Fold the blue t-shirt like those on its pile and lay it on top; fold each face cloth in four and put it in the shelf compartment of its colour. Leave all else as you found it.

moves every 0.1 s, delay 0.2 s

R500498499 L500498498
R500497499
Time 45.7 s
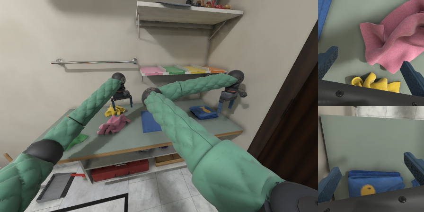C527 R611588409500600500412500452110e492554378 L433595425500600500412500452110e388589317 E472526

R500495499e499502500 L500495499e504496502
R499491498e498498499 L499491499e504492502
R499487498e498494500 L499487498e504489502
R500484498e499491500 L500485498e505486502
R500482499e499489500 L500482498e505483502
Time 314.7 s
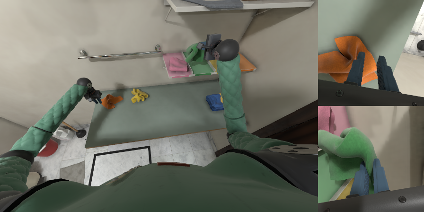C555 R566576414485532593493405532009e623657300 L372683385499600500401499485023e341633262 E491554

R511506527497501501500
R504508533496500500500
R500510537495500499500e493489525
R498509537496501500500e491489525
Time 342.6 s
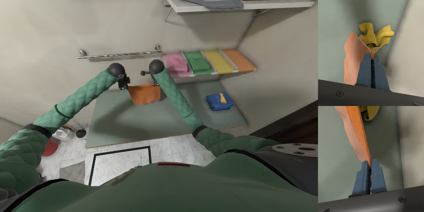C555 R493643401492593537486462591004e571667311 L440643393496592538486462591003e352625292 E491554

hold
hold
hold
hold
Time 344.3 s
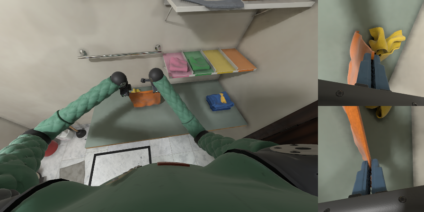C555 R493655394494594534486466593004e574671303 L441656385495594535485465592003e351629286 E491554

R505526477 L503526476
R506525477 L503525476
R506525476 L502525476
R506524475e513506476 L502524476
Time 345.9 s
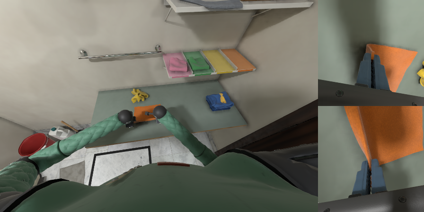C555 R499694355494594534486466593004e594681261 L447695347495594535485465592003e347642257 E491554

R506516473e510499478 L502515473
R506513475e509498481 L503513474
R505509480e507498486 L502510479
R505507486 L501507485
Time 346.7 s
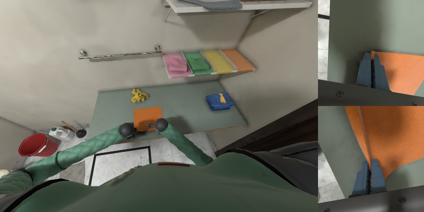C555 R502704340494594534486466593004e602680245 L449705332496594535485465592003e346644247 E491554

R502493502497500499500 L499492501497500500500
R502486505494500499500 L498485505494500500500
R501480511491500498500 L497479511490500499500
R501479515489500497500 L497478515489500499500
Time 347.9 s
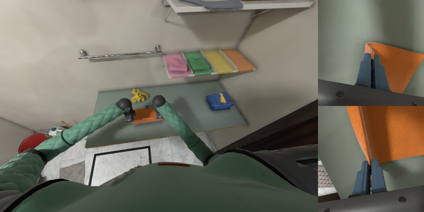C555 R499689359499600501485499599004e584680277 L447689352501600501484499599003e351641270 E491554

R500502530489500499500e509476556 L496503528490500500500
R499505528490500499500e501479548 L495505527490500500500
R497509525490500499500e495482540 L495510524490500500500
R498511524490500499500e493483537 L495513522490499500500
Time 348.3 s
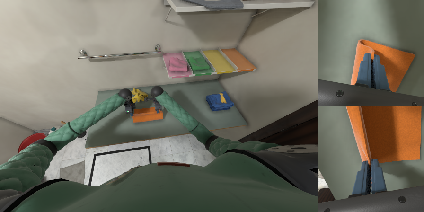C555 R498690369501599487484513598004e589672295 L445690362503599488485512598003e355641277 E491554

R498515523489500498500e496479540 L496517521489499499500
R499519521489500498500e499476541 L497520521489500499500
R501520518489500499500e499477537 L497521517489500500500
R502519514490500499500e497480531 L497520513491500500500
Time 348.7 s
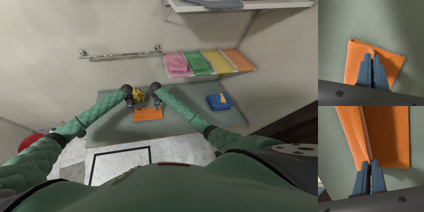C555 R496696379504596473485527595004e588665309 L444696372505596473485527595003e362641286 E491554

R502515509493500499500e495485523 L497516507493500500500
R502510506495499499500e495488518 L498512503495500500500
R502505502e496493511 L498506500497500501500
hold
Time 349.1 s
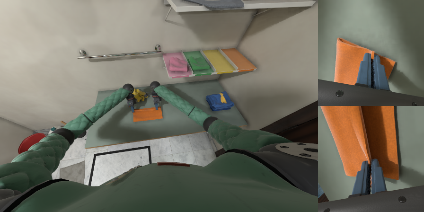C555 R496704383505592461486540591004e588657321 L443705376506592461486539591003e370642292 E491554

R503500500
hold
hold
R501500502e496494509 L499500501
R501501505e496490513 L498499504500500500500
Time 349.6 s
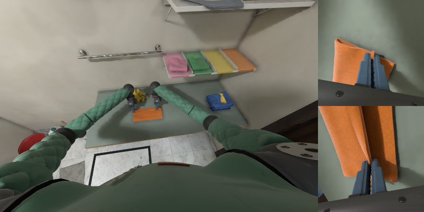C555 R496705384505592460485540591004e588656322 L443705377506592461486540591003e371643293 E491554

R501501506e497488515 L497499505
R501501506500500499500e497489515 L497500504
L498500502
hold
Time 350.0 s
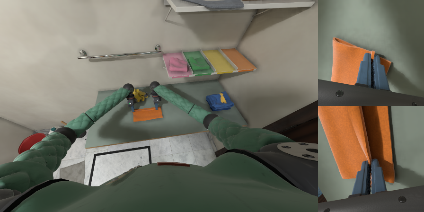C555 R495706386505592460486540590004e589653326 L442706379507592461486540591003e371642294 E491554

hold
hold
R503499500499500499518 L498499498499500500519
hold
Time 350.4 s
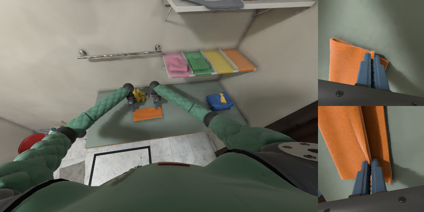C555 R495706386505592460486540591004e589653327 L442705379507592461486540591003e371642294 E491554

L499500499
R502499500500499500500 L501500499500500501500
L501499499
hold
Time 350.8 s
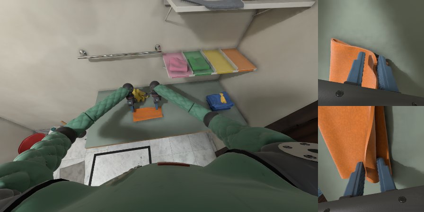C555 R495706386506591460486541590022e589652327 L442706379507591460486541590022e371642294 E491554

hold
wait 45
R499493507503500500500e499489513 L500492507502499501500
R497487514505500501500e503481521 L499485513505499501500
R498483514509498502500e507482517 L498482513507498501500
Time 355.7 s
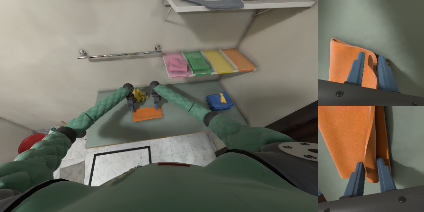C555 R495706387506591460486541590022e589652327 L442706379507591460486540590022e371642294 E491554

R499484506512495504500e511491507 L497484507508497502500
R499486502514494504500 L497485504508496503500
R499489502514494504500 L496486502508496503500
R500493501511491504500 L494487502506493503500
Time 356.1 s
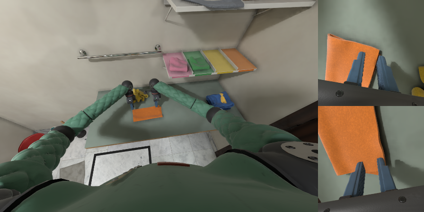C555 R494700391505596471481529594022e594647331 L441700383506595468482532593022e369640294 E491554

R501495501507489504500 L493489502504489503500
R501496499505487503500 L490489503504486503500
R502496498504486503500 L486488502504485503500
R502496496503485503500 L482487500503485503500
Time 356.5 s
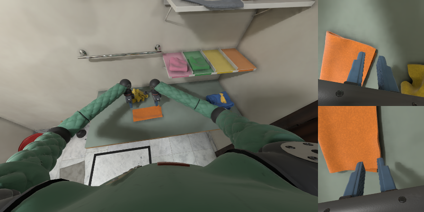C555 R494697392502599487469513594022e600645331 L438695385504597477471523593022e366639293 E491554

R502496495503485503500 L480486499502485503500
R503497494503485502500 L478487498503485503500
R505497494503486502500e508492504 L476488498503485503500e488494492
R504497495503486503500 L476490498503485503500
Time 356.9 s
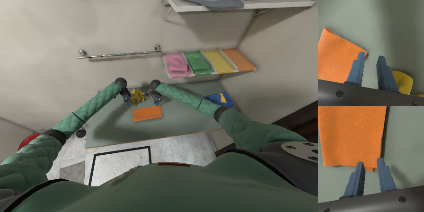C555 R495696391500600493447506584022e605643331 L430690386504599483449516584022e360638287 E491554

R504497495503485503500 L475489500503484503500
R504499494502485503500 L477492500503485503500
R504497494502485503500 L478493501502485503500
R503498494502486502500 L480495501502485503500
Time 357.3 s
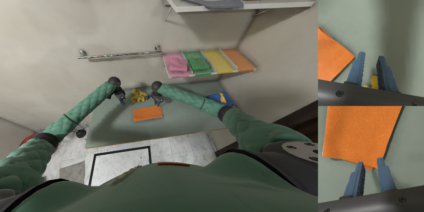C555 R496696389498600497432501573022e609641332 L421686386503599488433511573022e355636283 E491554

R504499495502486502500e503501497 L482496500502485503500
R504500495502486502500e502502497 L482496500502484502500
R504500494501486501500 L483496501502484501500
R503499495501486501500 L483497502502484501500
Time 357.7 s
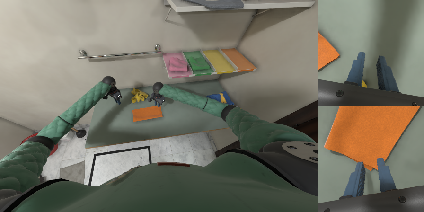C555 R497695388495600499418497557022e613639331 L412685386501600492418506557022e352636279 E491554

R503500495501486501500 L483498502502484501500
R503501495501486501500 L483498503501484501500
R503502495501487501500 L484498504501485501500
R504502495501487501500 L484498504501485501500
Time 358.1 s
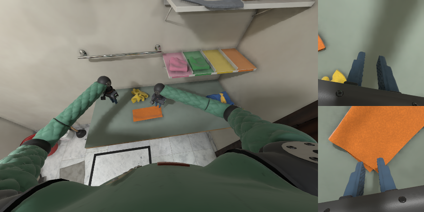C555 R498696386494600499408494539022e616638330 L405684387502600495407504536022e350636275 E491554

R504503495501486501500 L484498504502484501500
R503502495501486501500 L484498503502484501500
R503503495501486500500 L484497504502484501500
R504503495501486500500 L485497505501485502500
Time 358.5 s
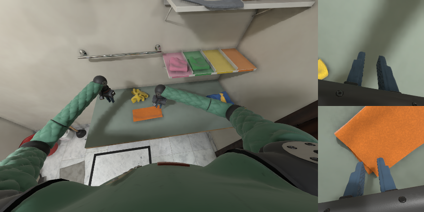C555 R499698384492600499402493518022e619636330 L397684389502600497401502511022e350637272 E491554

R504504495501486501500 L486497506501485502500
R504504495501488501500 L487498505501486501500
R503503495500489501500 L488499504501487501500
R502502496500491501500 L491499503501489501500
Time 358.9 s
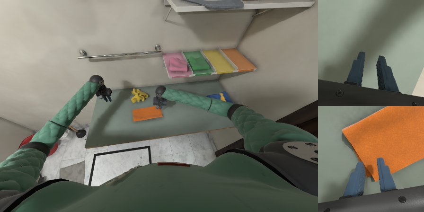C555 R501700382492600499400492498022e621635331 L390683392500600499401500489022e350638272 E491554

R501501497500494501500 L495499502501492501500
R501500498500497500500 L498498501
R501499499
L500498499
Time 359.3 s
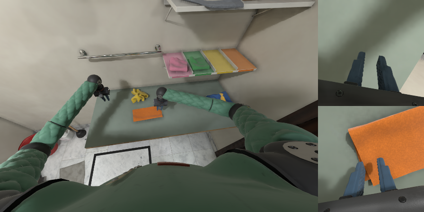C555 R501701381491600498401491487022e621634331 L386684393500600500403500476022e351639272 E491554

hold
hold
hold
R503505502501499501520
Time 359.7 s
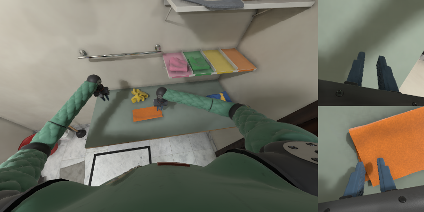C555 R501701381491600498401491487022e621634331 L386684393499600500403499476022e351638272 E491554

R504511505501497501500e498500502
R505515505500497501500e497500502
R504514503500498501500
R503515500500499501500
R501514499
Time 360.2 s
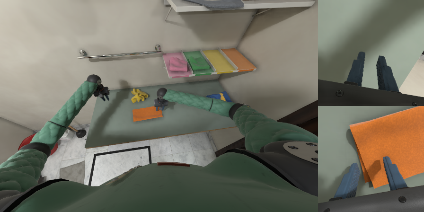C555 R502705383490600498402490484042e622634331 L386683393499600500403499476022e351638272 E491554

R501508499
R501502499
hold
hold
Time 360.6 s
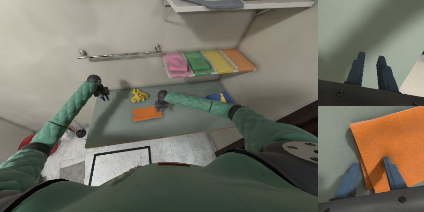C555 R503710383490599498402489483042e621635330 L386684393499600500403499476022e351638272 E491554

R499502499500500500492
R498502499
R497502499
R499502499500500499492
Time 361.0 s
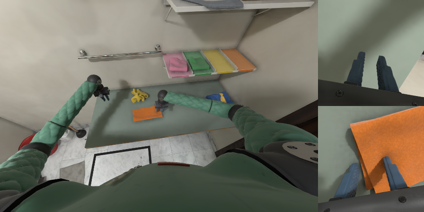C555 R502710383489599498402489483034e621636330 L386684393499600500403499476022e351639272 E491554

hold
R501502499500500500492
hold
R502503499500500499492
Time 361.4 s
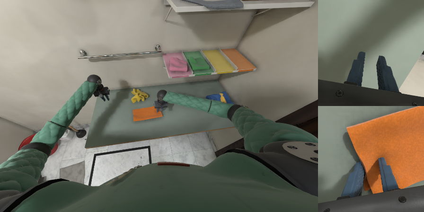C555 R501710383489599498402489482020e620636330 L386684394499600500403499476022e351639272 E491554

hold
R503503499501501499495
hold
R504503499500500499496
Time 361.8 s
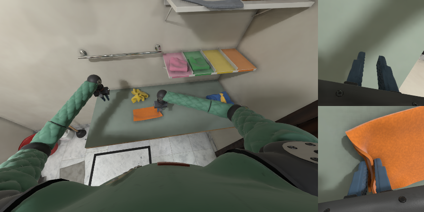C555 R501710383489599498402489483011e620636330 L386684394499600500403499476022e351639272 E491554

hold
hold
R502496499500500500500
R501488499500500502497
